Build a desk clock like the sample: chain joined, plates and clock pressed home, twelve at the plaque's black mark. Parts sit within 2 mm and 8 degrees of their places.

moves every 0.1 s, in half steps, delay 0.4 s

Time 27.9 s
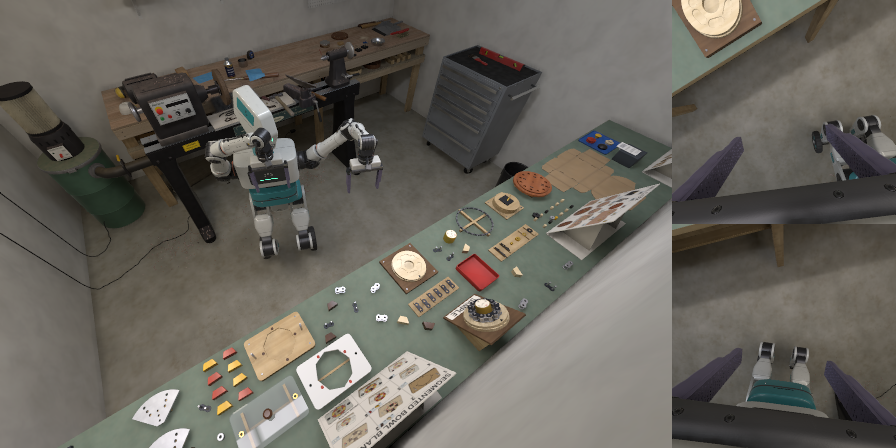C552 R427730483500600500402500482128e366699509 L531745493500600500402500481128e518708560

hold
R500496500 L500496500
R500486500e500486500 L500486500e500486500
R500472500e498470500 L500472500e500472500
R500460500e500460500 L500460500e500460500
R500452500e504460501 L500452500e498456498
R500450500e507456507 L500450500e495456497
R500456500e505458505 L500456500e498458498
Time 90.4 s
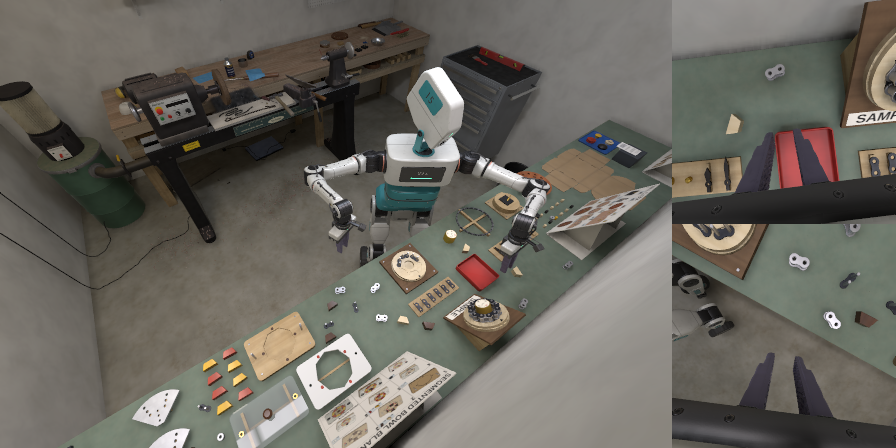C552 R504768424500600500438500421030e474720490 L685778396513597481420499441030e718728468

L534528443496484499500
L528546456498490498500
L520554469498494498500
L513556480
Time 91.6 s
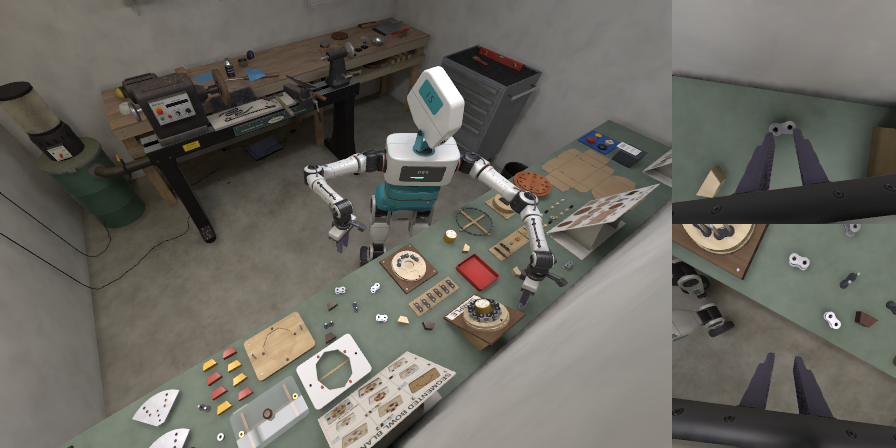C552 R504768424500600500438500421030e474719490 L700796373517597484435499424030e704734457

L502516498
L504516497
L504514497
L502510498
hold
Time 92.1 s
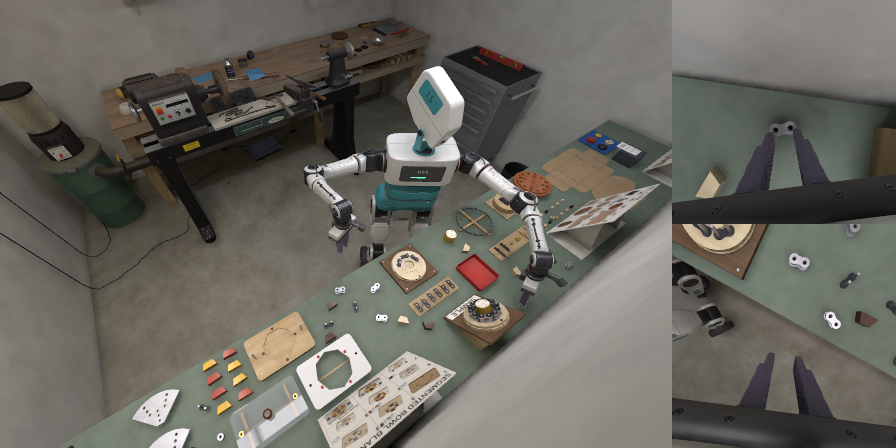C552 R504768424500600500438500421030e474719490 L700798373517597484435499424044e703734456

hold
L500500500
hold
hold
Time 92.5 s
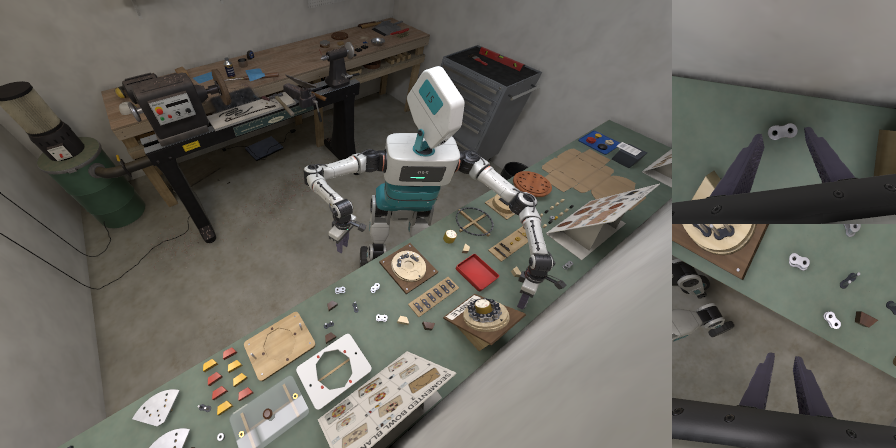C552 R504768424500600500438500421030e474719490 L701800372517597484435499424064e703735456

L502504500
L502510500500498500500
L504516499
L504518499500498500500
L504514499
L502508498500498500500
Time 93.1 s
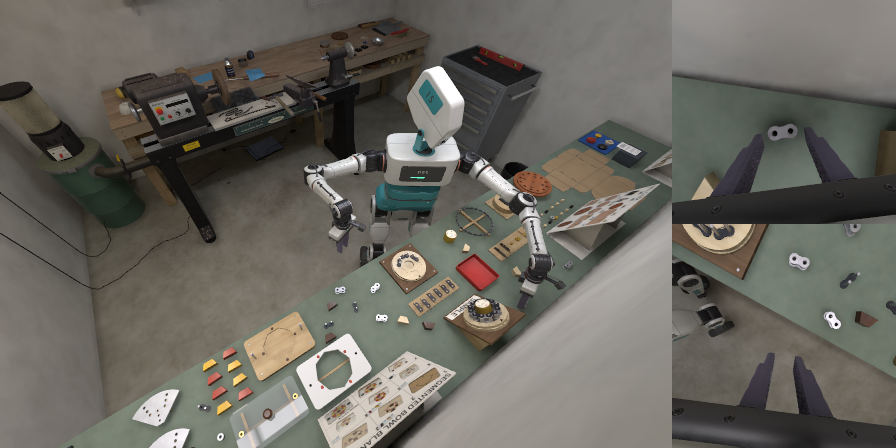C552 R504768424500600500438500421030e474719490 L701801372517597484435499424064e703736456

L500504498
L500502500
hold
hold
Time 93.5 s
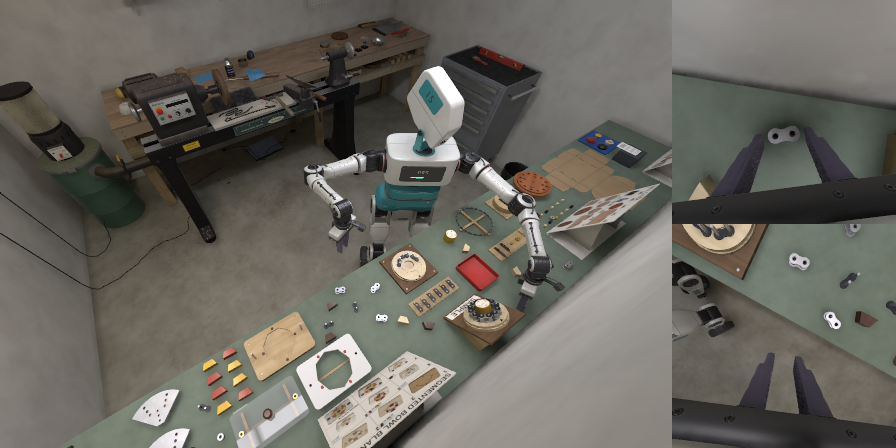C552 R504768424500600500438500421030e474719490 L702804372518597485436499423064e702737456

L500500500500500500496
hold
hold
L500500500500500500496
hold
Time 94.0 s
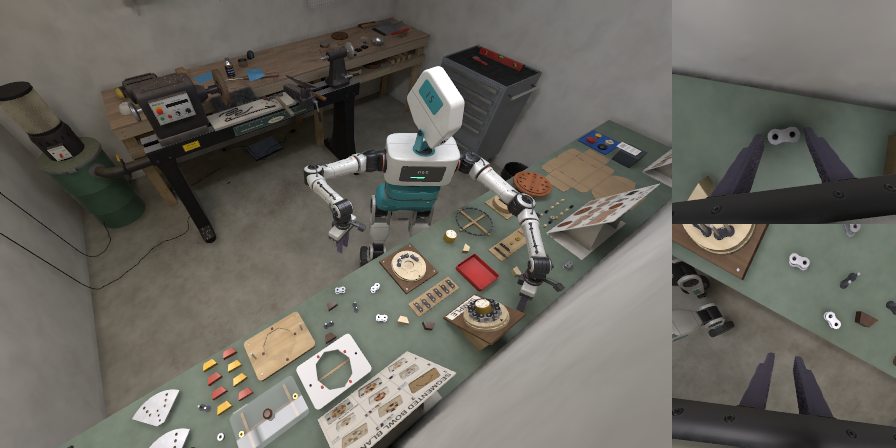C552 R504768424500600500438500421030e474719490 L702805372518597485436499423064e702737456

L498500500500500500496
hold
L500500500500500500496
hold
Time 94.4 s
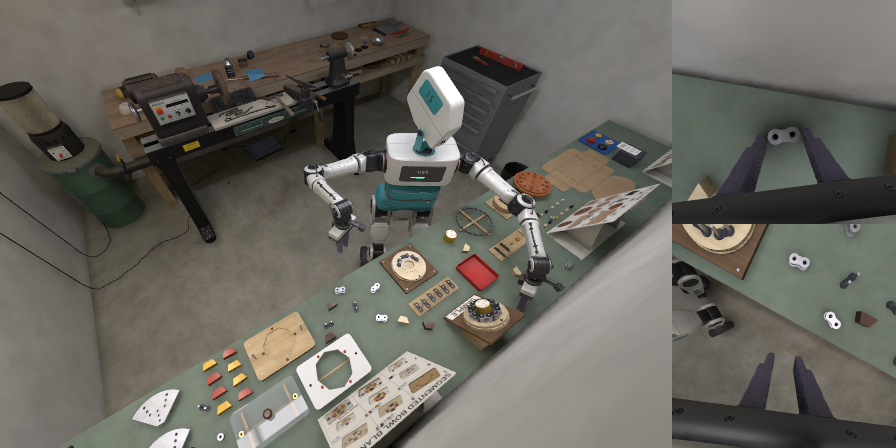C552 R504768424500600500438500421030e474719490 L702805372518597485436499423055e702737456

L500500500500500500496
L500500500
L500500500500500500496
L500500500500500500505
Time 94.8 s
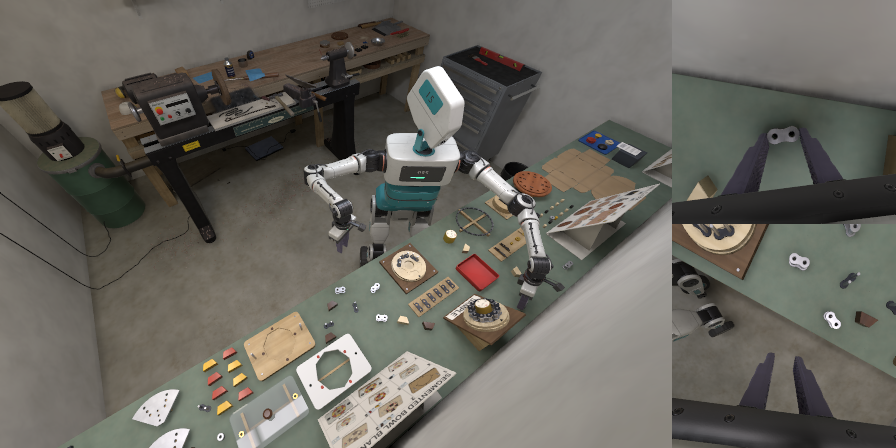C552 R504768424500600500438500421030e474719490 L702805372518597485436499423048e702737456

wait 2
L498480502
L496460503
L495440505
L489430510
L480432519
L472442528
L459458540502502500500
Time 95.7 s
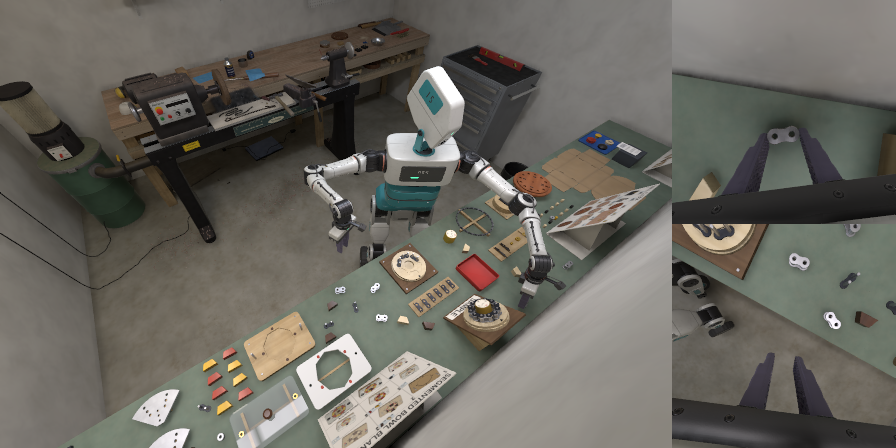C552 R504768424500600500438500421030e474719490 L701800372518597484436499423047e703736456

L451470550
L441478557e523492519
L438482559500502502500e520492515
L436486562e514496512
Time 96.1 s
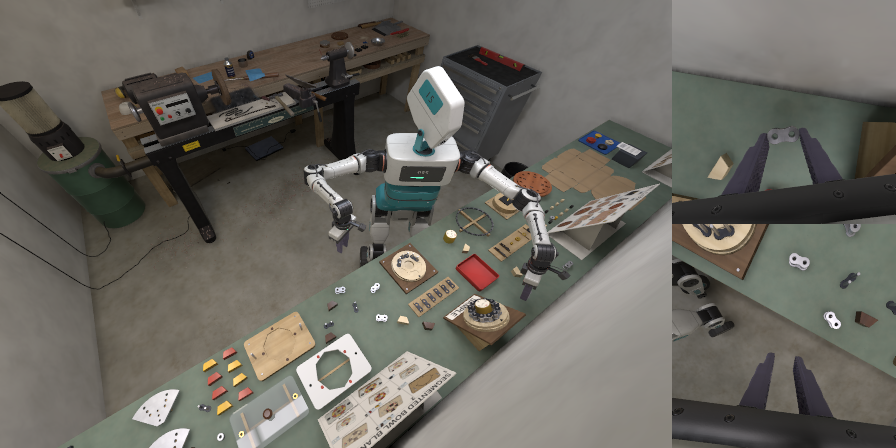C552 R504768424500600500438500421030e474719490 L697786376518597484436499423047e706731458

L436488562502502502500
L436486560
L434484558
L431490554502502502500e491490493
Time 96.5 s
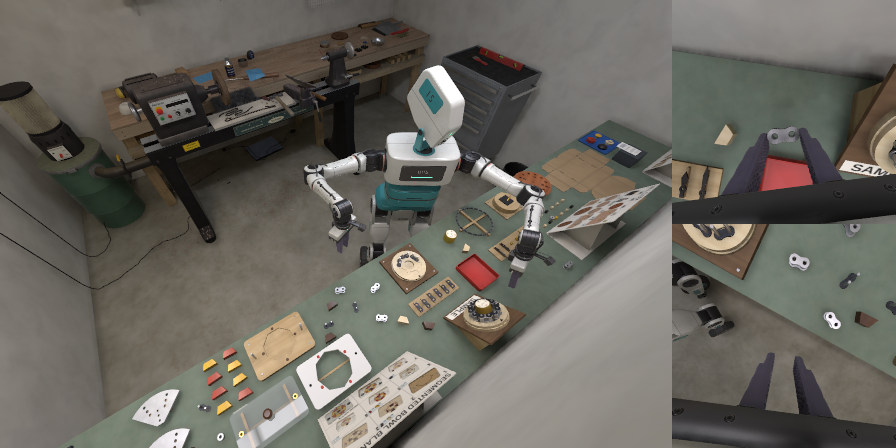C552 R504767424500600500438500421030e473718490 L685780388518597483435499424047e711729462

L428494547e484476488
L423498537e473470480
L417500530e462470473
L415504524e455482470
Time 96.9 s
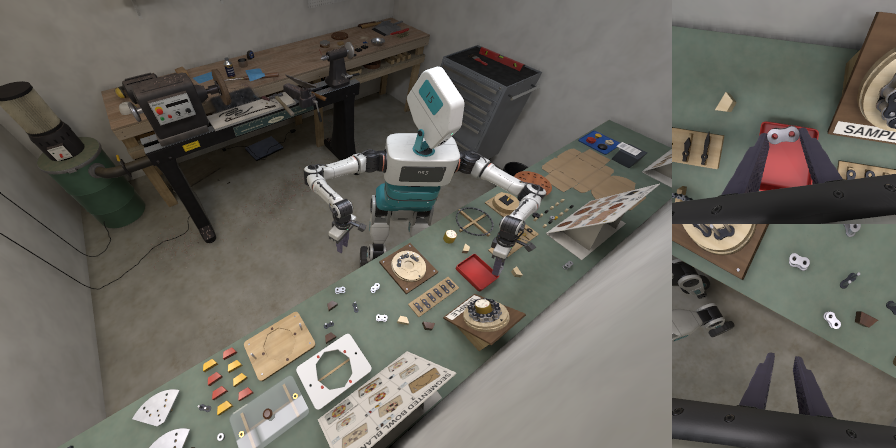C552 R504768424500600500438500421030e474720490 L669777402517597483434499425047e711728462

L414504520500502500500e449482469
L416504520e445476471
L416502520e441482472
L414502520e437492473
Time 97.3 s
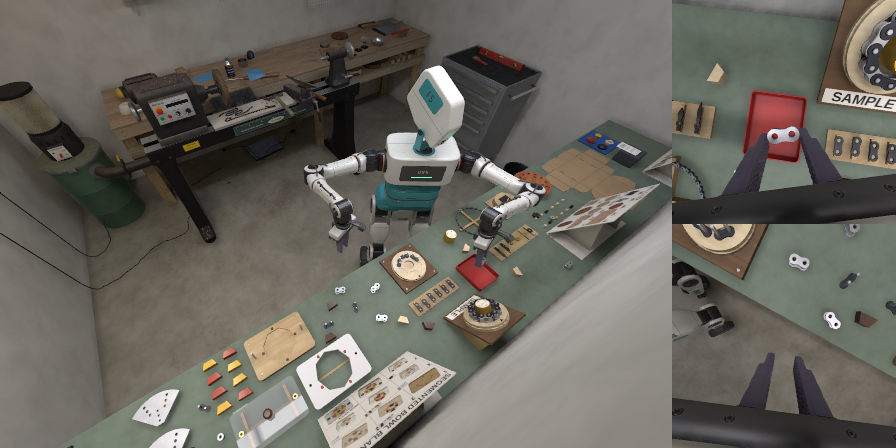C552 R504768424500600500438500421030e473719490 L652777410517597484434499425047e704722457

L414502520e436496475
L416504520e432498477
L416504520e431498482
L414504520e427484486
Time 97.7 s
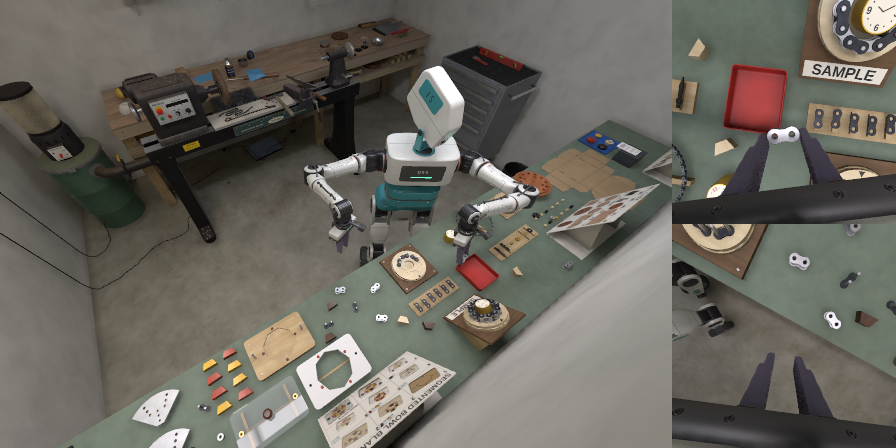C552 R504768424500600500438500421030e473719490 L634778415517597484433500426047e690719450

L414504520e426474492
L414504520e424482495
L414504520
L414504520
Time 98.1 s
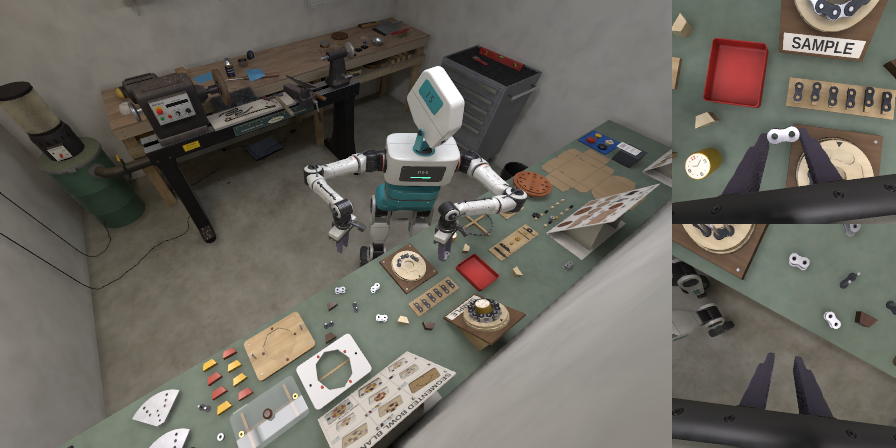C552 R504768424500600500438500421030e474719490 L615779419517597484433500426047e674717446

L414504520
L418506518
L426512517498502502500
L443522512
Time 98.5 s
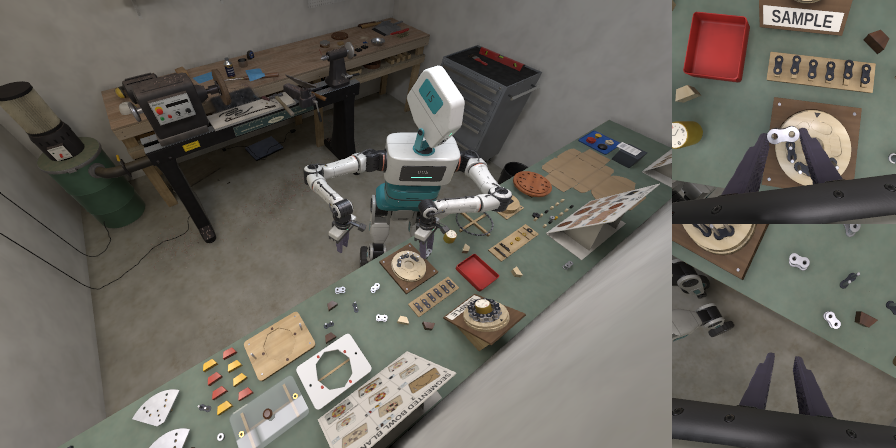C552 R504767424500600500438500421030e473719490 L598779423517597484433500426047e660715445

L463530507
L479530505e480510505
L490524503
L496512501
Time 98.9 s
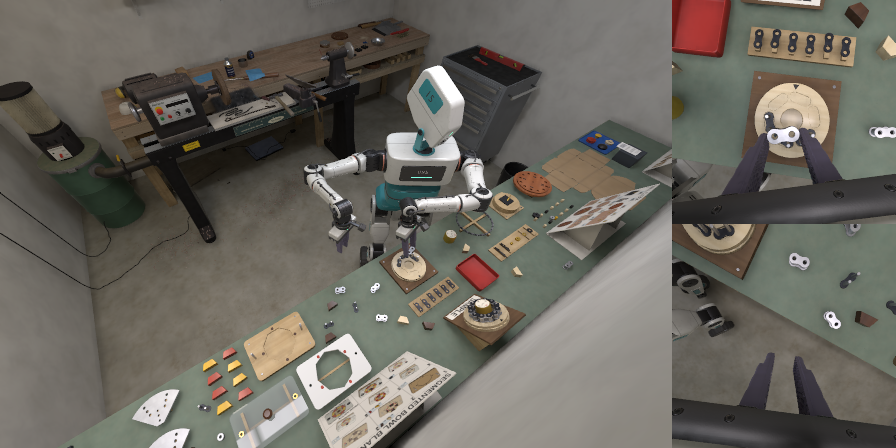C552 R504768424500600500438500421030e473719490 L579782428517597484433499426047e641717448

hold
L500500500
hold
hold
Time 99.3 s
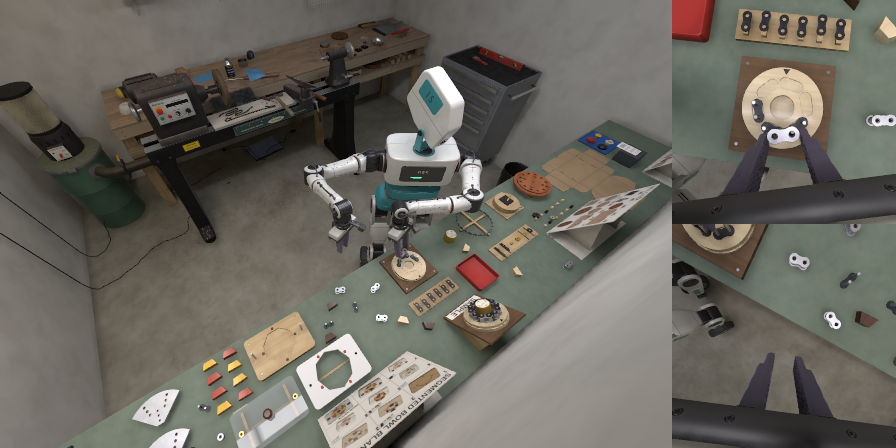C552 R504768424500600500438500421030e474719490 L575787429517597483433499426047e638719448

L502504498500498500500
L502508498
L502508498
L500506498
L500506500
L500506500
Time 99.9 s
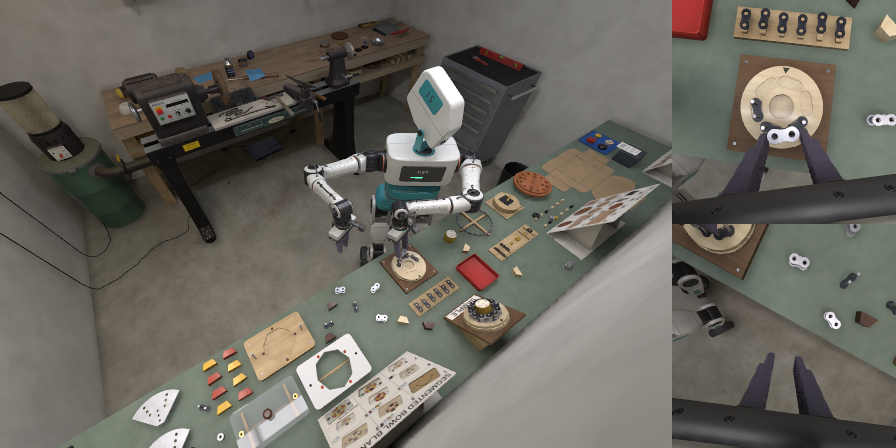C552 R504768424500600500438500421030e474719490 L575788429516597484433499426047e638720448

L500504500
L500502500
L500504500
L500504500
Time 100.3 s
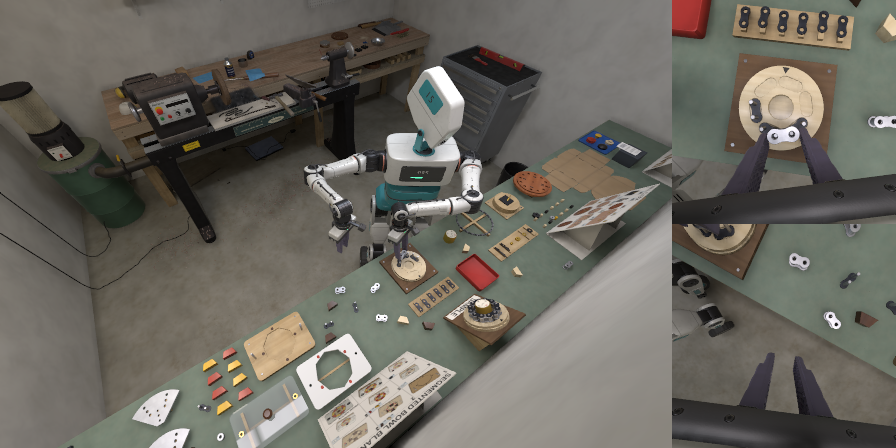C552 R504768424500600500438500421030e474719490 L575790429516597484433499426047e638721448

L500504500
L500504500
hold
hold
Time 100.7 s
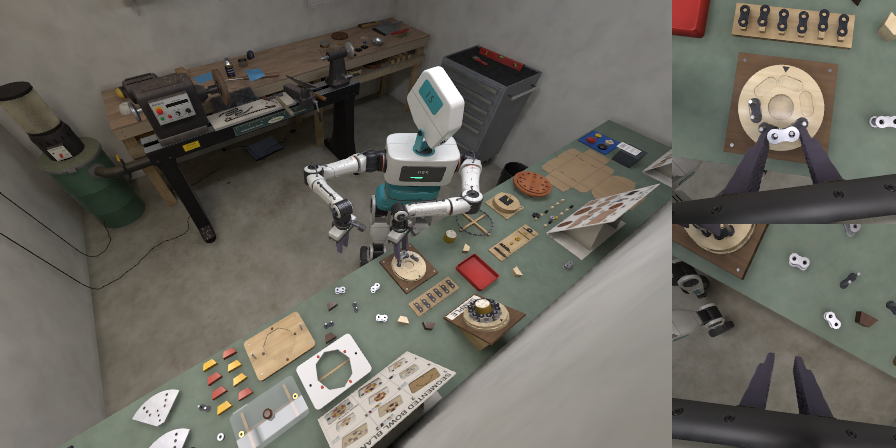C552 R504768424500600500438500421030e474719490 L575791429516597484433499426047e638721448

hold
L500504500
L500510500
L500514500
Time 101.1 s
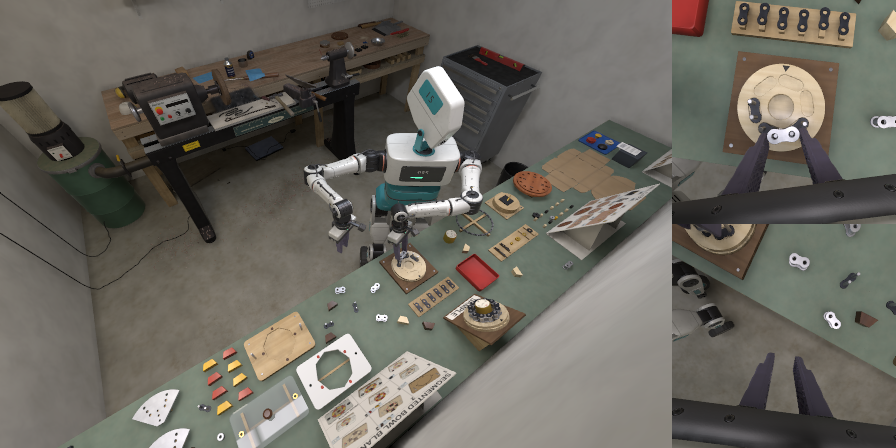C552 R504768424500600500438500421030e474719490 L575792429517597484433499426047e638722448

L500512500
L500512500
L500512500
L500510500
L500508500
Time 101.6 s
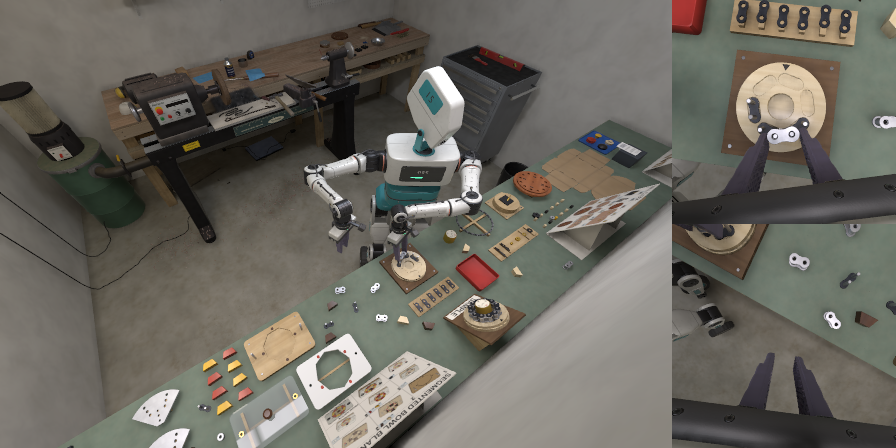C552 R504768424500600500438500421030e474719490 L575794429517597484433499426047e638723448

hold
L500502500
hold
hold
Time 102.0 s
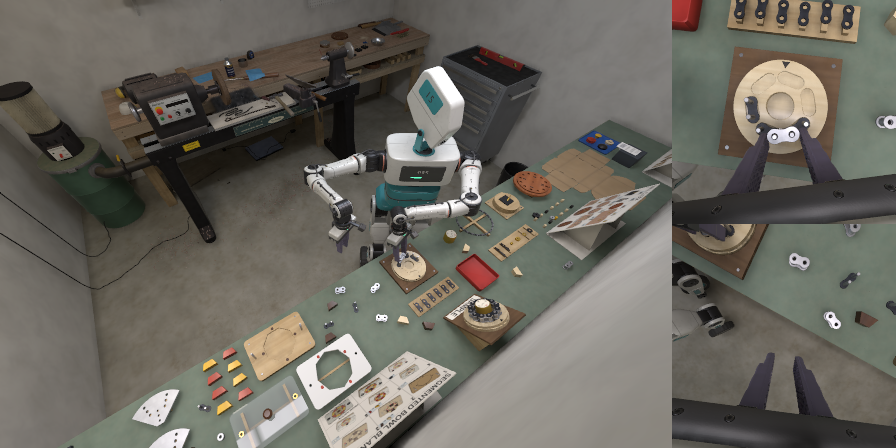C552 R504768424500600500438500421030e474719490 L575796429516597484433499426047e638724448

L500502500502498500514
L500502500502498500508
L500502500500500500500
hold
hold
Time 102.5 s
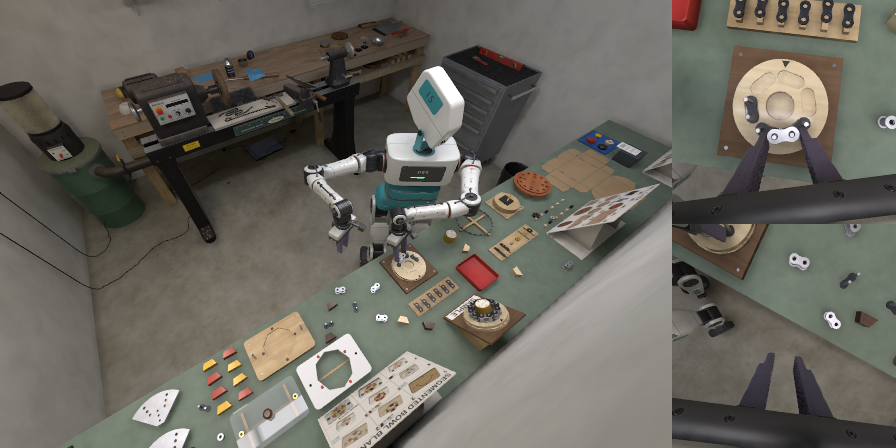C552 R504768424500600500438500421030e474719490 L575797428517597484434499425047e637725448

hold
hold
hold
L502478500
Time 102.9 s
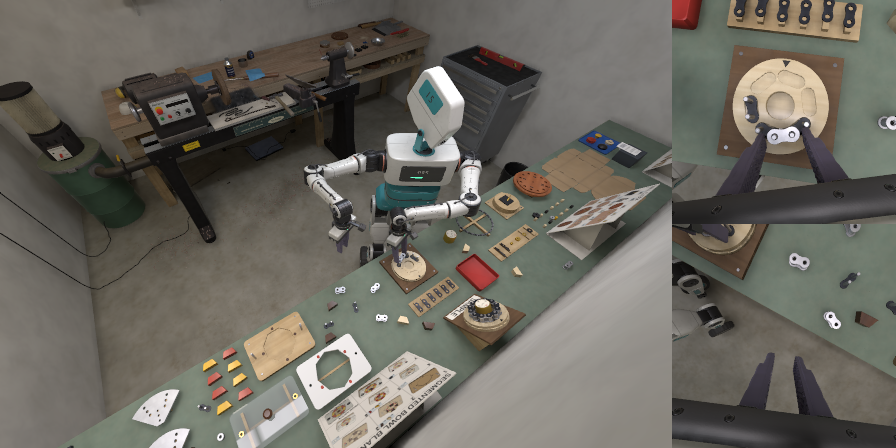C552 R504768424500600500438500421030e474719490 L575797429517597484434499425055e637725448

L506456499
L516444500
L529444502500502500500e530462496
L553454503
L575468503500502500500
L591480503502504498500
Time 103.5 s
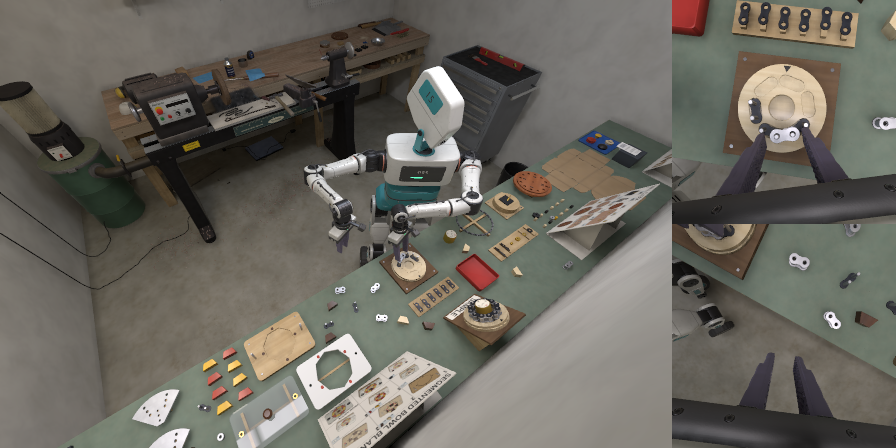C552 R504768424500600500438500421030e474719490 L576791428517597484434499425055e638722448

L597486502502504498500
L599490502
L602490504500502500500e600492510
L602490504500504498500e600490518
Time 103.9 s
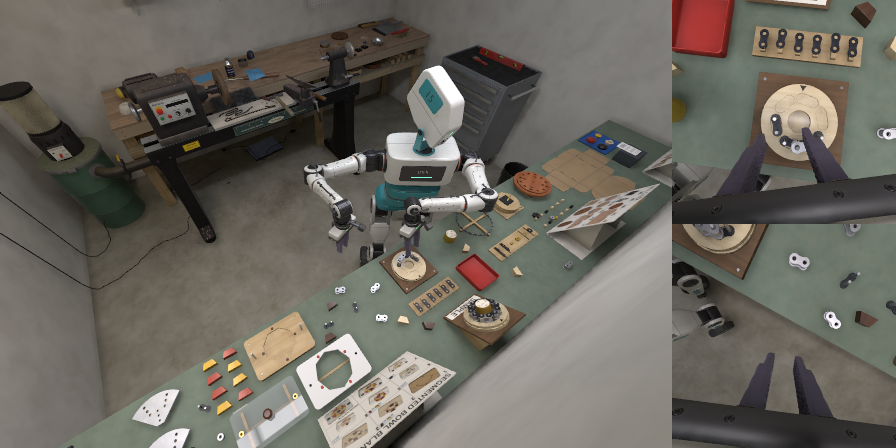C552 R504768424500600500438500421030e473719490 L591781429516597483432499427055e655716445

L602490504502504498500e598496522
L601492502502504498500e597500528
L603494499
L601498502502502498500
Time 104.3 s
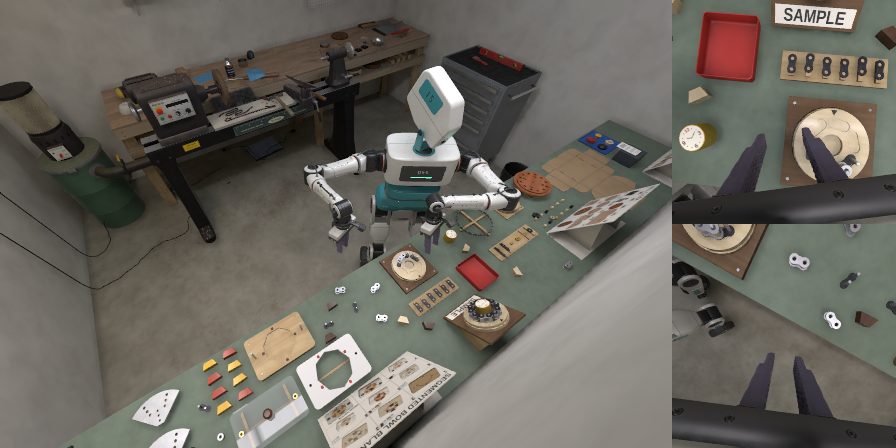C552 R504768424500600500438500421030e474719490 L613779430515597482430498429055e678714447

L601498502502504500500
L601500502
L601502502500504498500
L599502502
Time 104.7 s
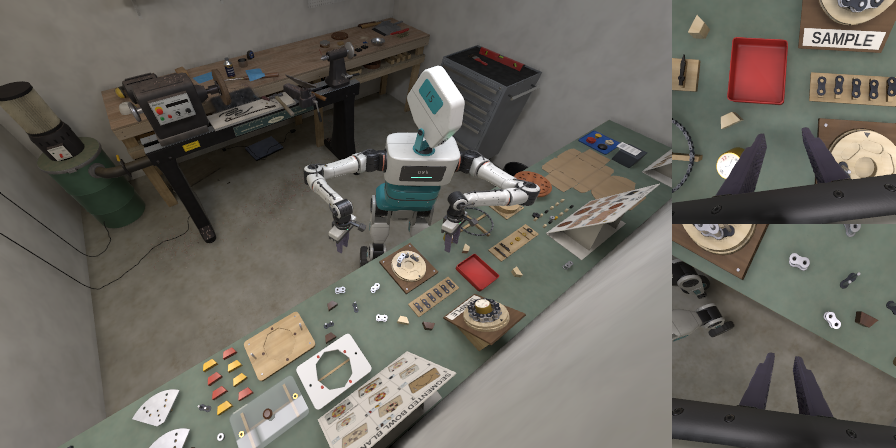C552 R504768424500600500438500421030e473719490 L633777430515597482428499430055e694715453

L600502504500502498500e567510573
L602502504502504498500e561510576
L602502504
L601502502500502500500
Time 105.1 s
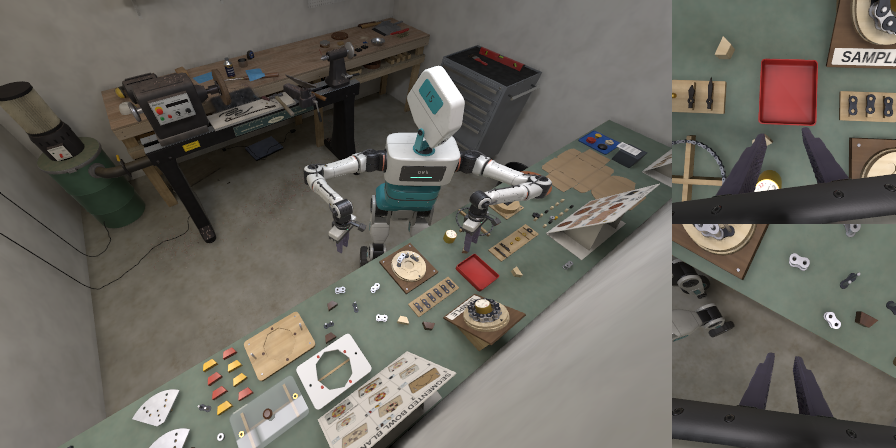C552 R504768424500600500438500421030e473719490 L658778430515597482426498433055e718719469

L601504500500504500500
L601502502500504498500
L599500502
L599500502500502498500
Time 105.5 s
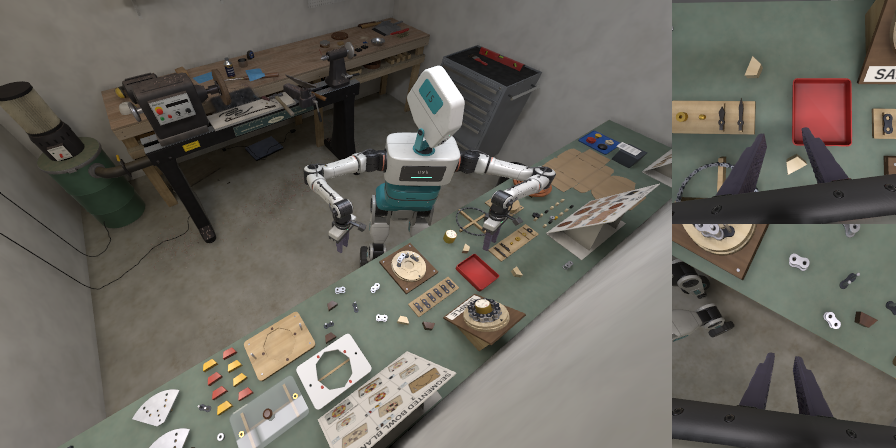C552 R504767424500600500438500421030e473719490 L678778431514597482424499435055e728721482

L599500502500504500500
L601502502500504498500
L601504500500504498500
L598506496
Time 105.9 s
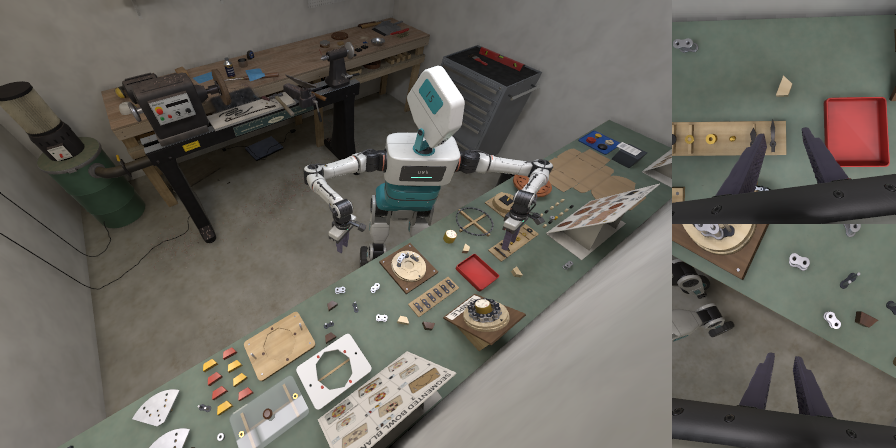C552 R504768424500600500438500421030e473719490 L702778431514597481422499437055e737727503

L596510494500502498500
L597512488500504498500
L599512484
L596514482500502498500
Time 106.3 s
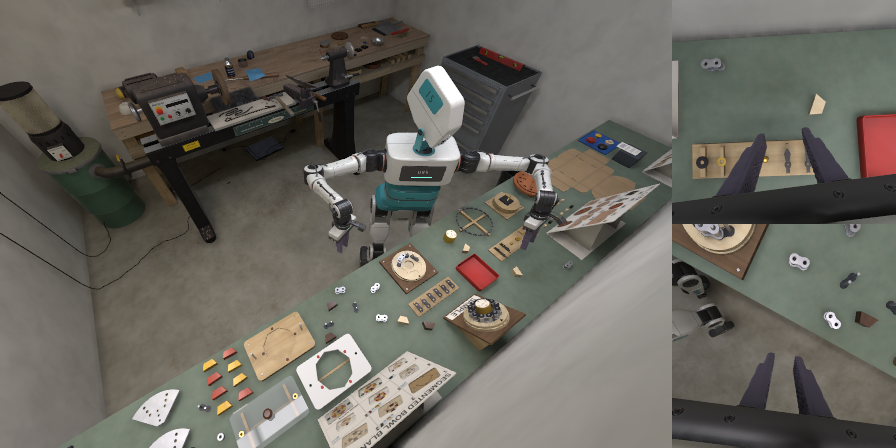C552 R504768424500600500438500421030e473719490 L722779431513597481421499439055e738728512

L596516480500504498500
L596516480
L594518480498502498500
L586526480498502498500
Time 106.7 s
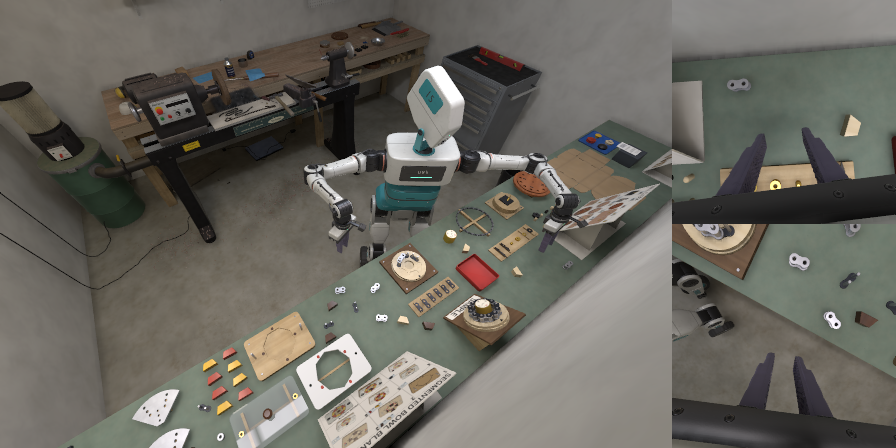C552 R504768424500600500438500421030e473719490 L743782429513597481419499441055e739729515

L572536478500502498500
L549548479500502498500
Re502500500 L532554481e494500475
L516548488
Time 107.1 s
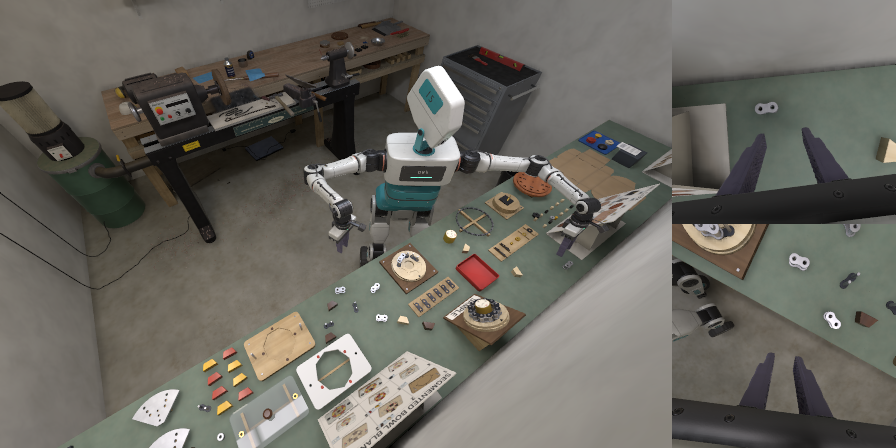C552 R504768424500600500438500421030e473719490 L767787424512597480418499443055e738729509

L506532489
L501520496
hold
hold
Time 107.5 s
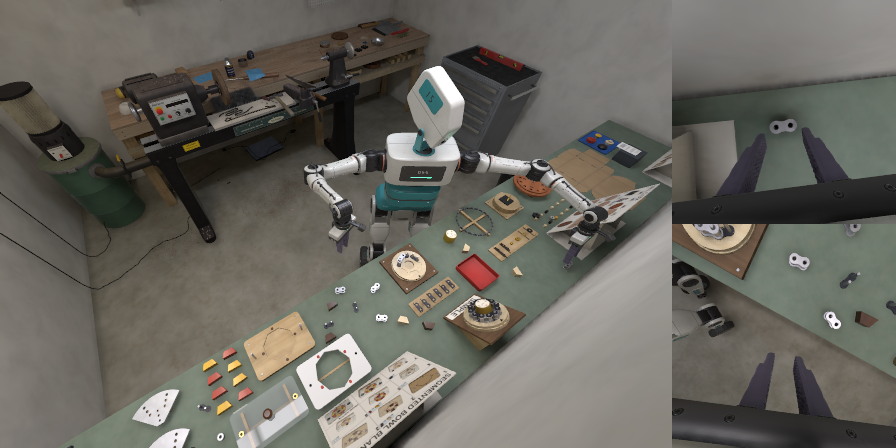C552 R504768424500600500438500421030e473719490 L775797420512597480417499444055e737729502

hold
L502504498
L503510495
L503516495500502500500
L501518496
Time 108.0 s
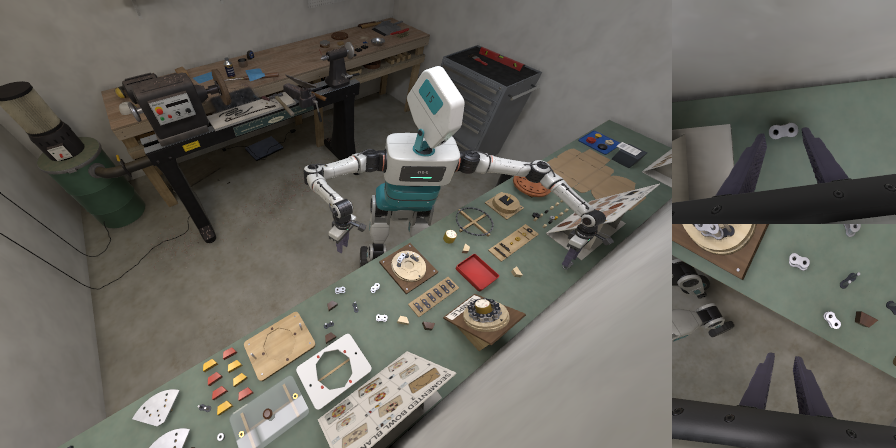C552 R504768424500600500438500421030e474719490 L775800420512597480417499444055e736730502

L501516496
L501510496500500498500
hold
L500502500
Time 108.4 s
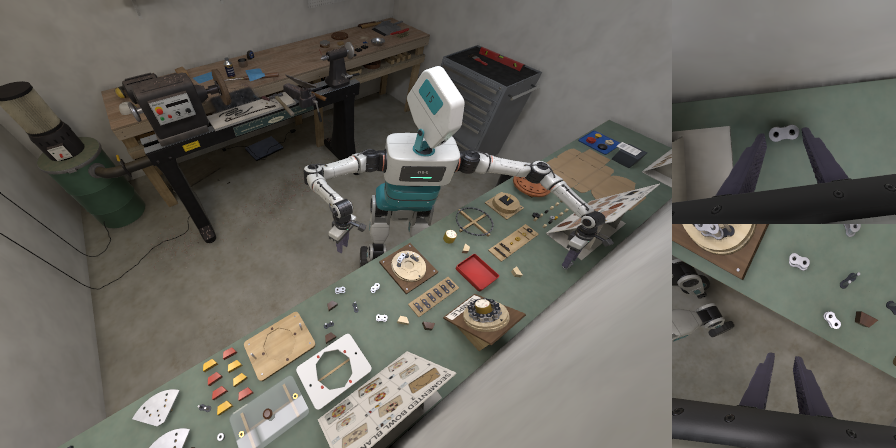C552 R504768424500600500438500421030e474719490 L776802419512597480417499444055e736730500

hold
hold
L500500500500500500496
hold
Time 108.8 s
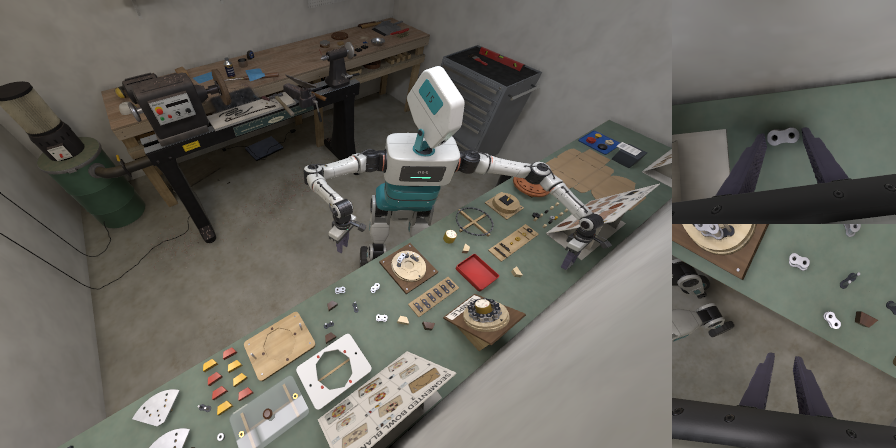C552 R504768424500600500438500421030e474719490 L776804418513597480417500445055e736730500

hold
L500500500500500500496
hold
L500500500500500500496
hold
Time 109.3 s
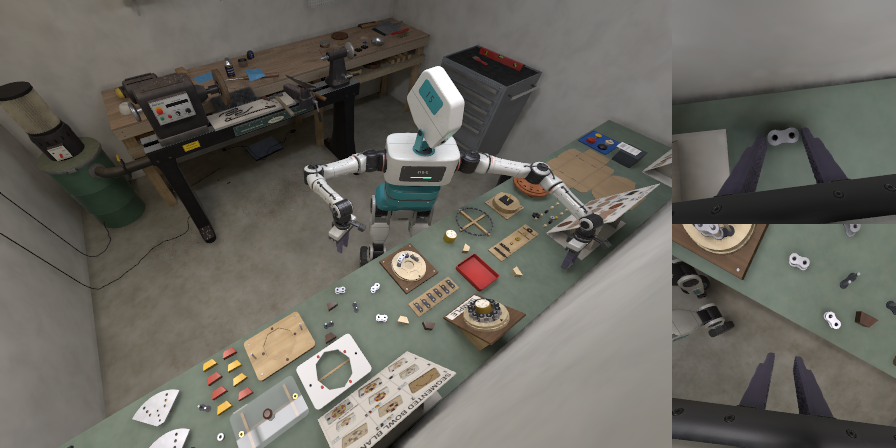C552 R504768424500600500438500421030e474719490 L776804419513597480417500445051e736730500

L500500500500500500496
L500500500500500500505
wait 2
L498478502
L495456505
L489436510
L483428510500502500500
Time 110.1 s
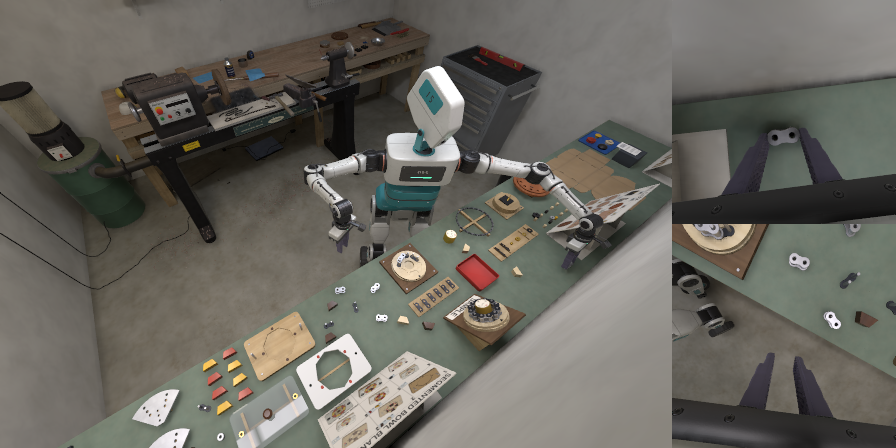C552 R504768424500600500438500421030e474719490 L776804419513597480417500445047e736730500

L466434515
L444448518500504502500
L426464521500506502500
L415476524500506502500
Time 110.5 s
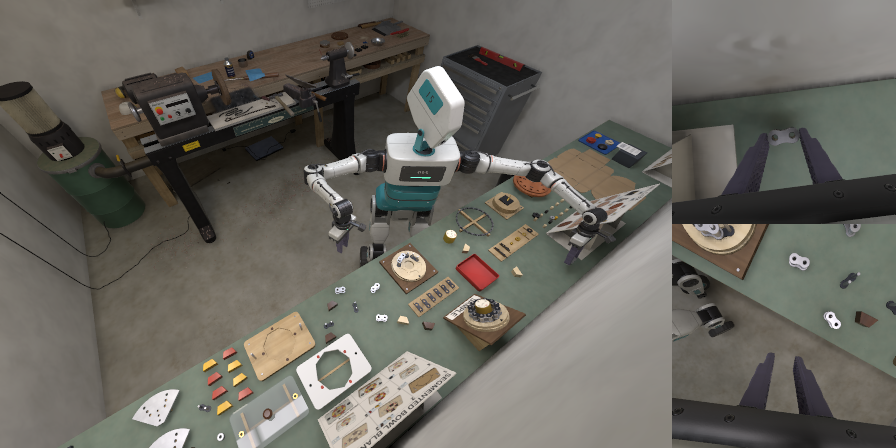C552 R504768424500600500438500421030e474719490 L774792420513597480416500445047e737729504

L406482524500508502500
L402484524502508502500
L402486524502508502500
L402488524502508502500
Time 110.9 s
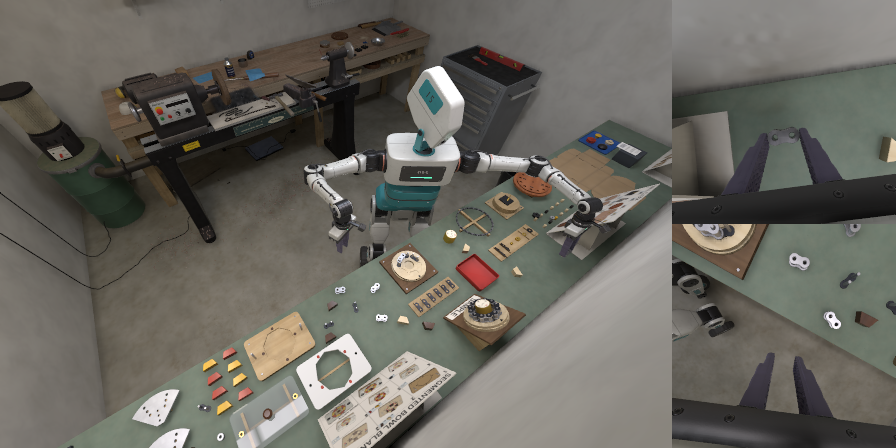C552 R504768424500600500438500421030e474719490 L761783424513597479415500447047e738729510

L402490520501510504500
L399492514501512504500
L398496507502514502500
L397498503502514502500
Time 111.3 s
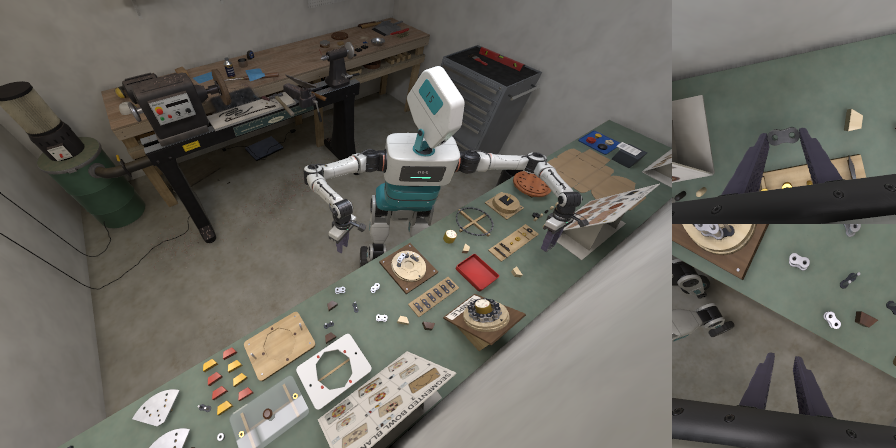C552 R504768424500600500438500421030e474719490 L738779430512597478412500453047e739729517

L399498500500514502500
L399496498500516502500
L397496499500516502500e491486451
Re500494502 L397496499500516502500e488480445
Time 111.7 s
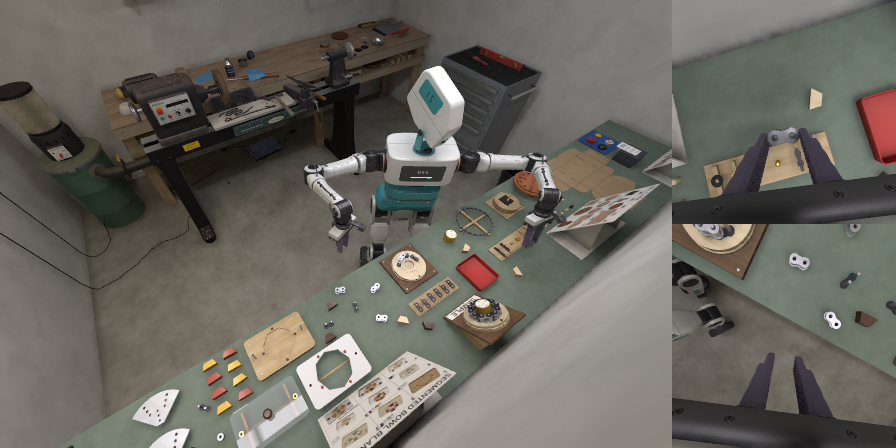C552 R504768424500600500438500421030e474719490 L719778432510597478408500460047e739729516

Re500504500 L399496498500514502500
L399496500500514502500
L399494500500516500500
L401494500500516500500
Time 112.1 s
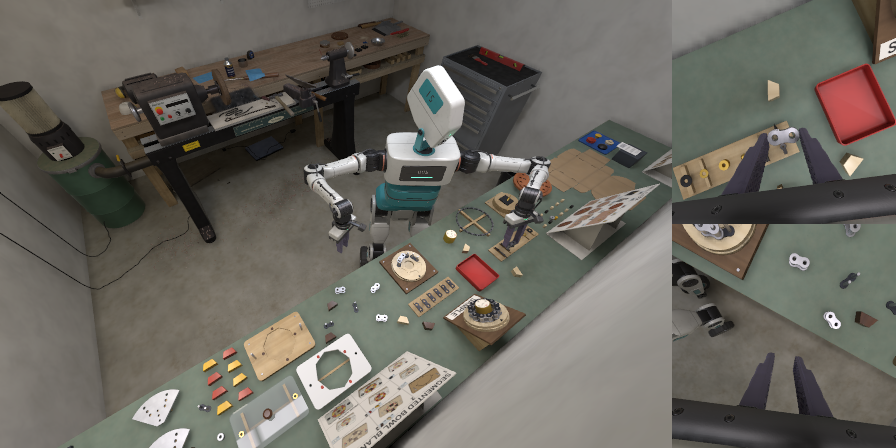C552 R504768424500600500438500421030e473718490 L694777432506597477404500472047e737726504

L399496500500514502500e463476428
L399496500500514502500e455474428
L401494500500516502500e449476428
L401496500500516502500e441480430
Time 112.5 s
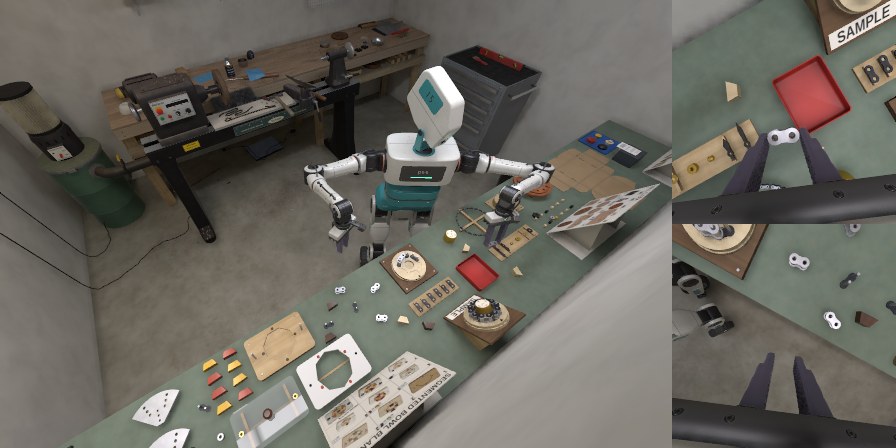C552 R504768424500600500438500421030e474719490 L674776432504597477402500482047e733724492

L401496498500514502500
L401498500500514500500
L399500500498514502500
L399504500498514502500
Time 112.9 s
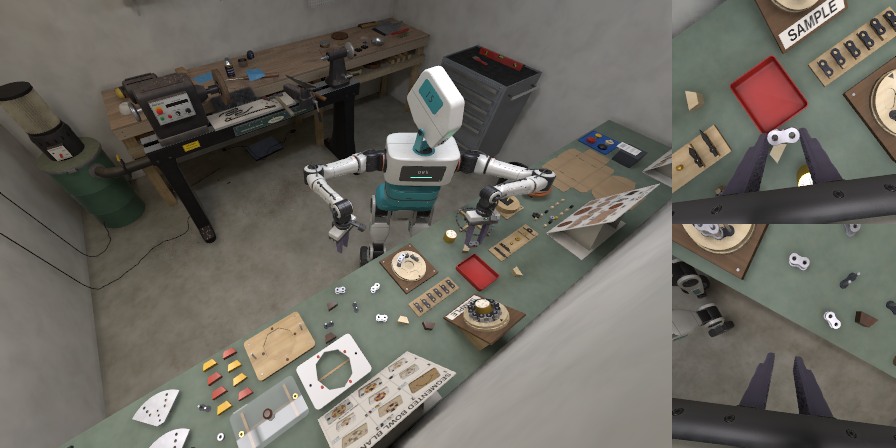C552 R504768424500600500438500421030e473719490 L650775432501597477400500494047e720717472

L401508498500514502500e418488451
L401512498500514500500
L401514500498512500500
L403516502498512502500
